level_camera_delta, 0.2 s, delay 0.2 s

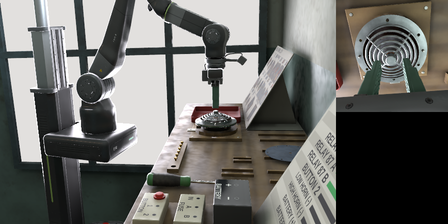R 151 269 1237, 0 100 0, -15 0 -99, 32. Base. Camera 378, -1 23 97, 100 4 0

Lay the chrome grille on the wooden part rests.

R500514502500499500500 B500500500
